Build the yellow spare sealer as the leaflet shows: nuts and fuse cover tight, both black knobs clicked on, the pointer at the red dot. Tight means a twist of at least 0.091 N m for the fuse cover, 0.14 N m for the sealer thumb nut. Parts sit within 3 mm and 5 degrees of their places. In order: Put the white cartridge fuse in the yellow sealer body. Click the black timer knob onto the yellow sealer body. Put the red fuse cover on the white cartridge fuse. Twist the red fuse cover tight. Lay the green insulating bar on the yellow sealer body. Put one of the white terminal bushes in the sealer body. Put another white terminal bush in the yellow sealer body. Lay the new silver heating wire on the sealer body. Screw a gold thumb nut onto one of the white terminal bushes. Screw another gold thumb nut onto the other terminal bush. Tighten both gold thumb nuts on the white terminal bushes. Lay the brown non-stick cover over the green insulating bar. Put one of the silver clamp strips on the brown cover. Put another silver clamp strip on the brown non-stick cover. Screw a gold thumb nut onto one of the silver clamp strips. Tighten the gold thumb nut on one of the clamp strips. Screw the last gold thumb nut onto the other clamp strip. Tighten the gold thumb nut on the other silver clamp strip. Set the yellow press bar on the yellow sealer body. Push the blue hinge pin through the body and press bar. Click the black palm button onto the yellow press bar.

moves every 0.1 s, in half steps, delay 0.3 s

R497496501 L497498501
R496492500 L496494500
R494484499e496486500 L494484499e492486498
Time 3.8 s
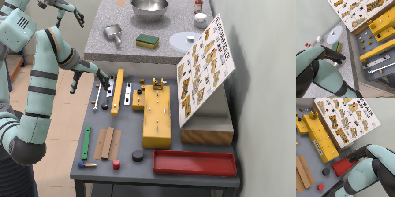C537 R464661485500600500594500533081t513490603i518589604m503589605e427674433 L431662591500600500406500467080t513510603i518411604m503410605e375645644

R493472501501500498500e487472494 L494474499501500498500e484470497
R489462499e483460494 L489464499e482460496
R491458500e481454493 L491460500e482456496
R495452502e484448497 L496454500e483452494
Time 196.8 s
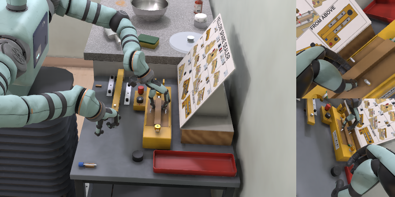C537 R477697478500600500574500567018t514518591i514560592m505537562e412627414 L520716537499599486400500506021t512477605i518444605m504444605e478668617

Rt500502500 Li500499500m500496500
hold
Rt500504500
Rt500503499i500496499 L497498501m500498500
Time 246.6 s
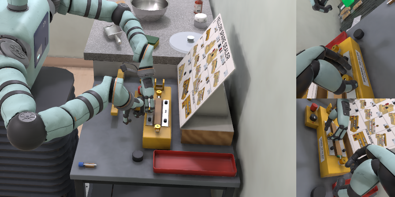C537 R498697493501600500574499567014t514520591i515558592m506536562e435645419 L508714531500600500470500595023t512478604i518443605m503442606e479662623

L537498529
L511502538
L480500528t497500500
L455496507
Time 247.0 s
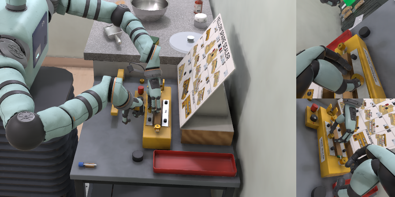C537 R497697493501600500574499567014t514520591i515558592m506536562e435645419 L515713531499600500470500595022t517478604i518443605m504443605e480662619

L449496487t501500500i500502500
L454498472t501500500i501507499
L479498479501510503500i500505499
L522498501500520500500i500501500
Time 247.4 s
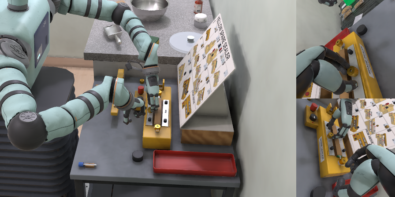C537 R498698493501600500574500567014t514520591i515558592m506536562e435645419 L512714534500600500470500595026t512478604i517437606m503442606e478662624

L532502511500518500500
L517508506499510502500
L504506502
hold
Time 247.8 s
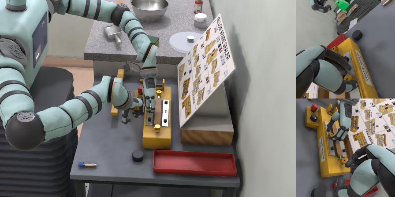C537 R497697493501600500574499567014t514520591i515558592m506536562e435645419 L511714532500600500479500598022t513478604i518443605m504443605e479663622

L496498503
Lm500499500
Li500501500m500501500
Lt500496500i500506500m500505500
